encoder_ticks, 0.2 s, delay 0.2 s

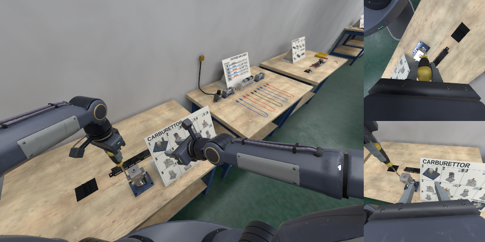R joints -37 2 -3 131 -6 10 -15, 376 9 324, 51 57 -64, 75 -67 0, 54. L joints -13 2 -3 109 -21 74 170, 359 227 314, 0 0 -100, 45 89 0, 29. Torso joints 593. Base. Camera 54 -5 772, 72 -5 -69, -6 -100 0
1628,2071,2011,3535,1985,2167,1872,54,1897,2071,2019,3285,1814,2895,3987,29,593,0,0,2048

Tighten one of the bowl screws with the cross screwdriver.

1628,2070,2011,3535,1985,2167,1872,54,1899,2072,2017,3290,1813,2887,3987,0,593,0,0,2048
